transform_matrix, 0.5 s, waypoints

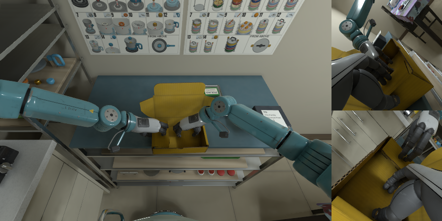R 456 -92 18, 7 0 -100, 3 100 0, 47, tips 15 16 125, 21 78 126, 4 78 125. L 431 39 65, 23 -19 -95, -11 97 -22, 36, tips 15 -22 124, 22 -73 126, 4 -72 125. Base. Head 0 52. Camera 115 0 621, 62 0 -79, 0 -100 0
right matrix: -0.997 0.025 0.069 0.456 0.025 1.000 -0.001 -0.092 -0.069 0.001 -0.998 0.018; gripper: 0.047; thumb: 0.015 0.016 0.125; index: 0.021 0.078 0.126; middle: 0.004 0.078 0.125
left matrix: -0.966 -0.111 0.235 0.431 -0.157 0.970 -0.187 0.039 -0.207 -0.217 -0.954 0.065; gripper: 0.036; thumb: 0.015 -0.022 0.124; index: 0.022 -0.073 0.126; middle: 0.004 -0.072 0.125
base: 0.000 0.000 0.000
head: 0.000 0.908

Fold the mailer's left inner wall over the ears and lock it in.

right matrix: -0.997 0.029 0.067 0.455 0.028 0.999 -0.017 -0.093 -0.068 -0.015 -0.998 0.008; gripper: 0.055; thumb: 0.016 0.014 0.125; index: 0.021 0.088 0.126; middle: 0.004 0.079 0.125
left matrix: -0.970 -0.110 0.219 0.433 -0.124 0.991 -0.052 0.039 -0.211 -0.078 -0.974 0.050; gripper: 0.033; index: 0.021 -0.070 0.125
head: 0.002 0.908
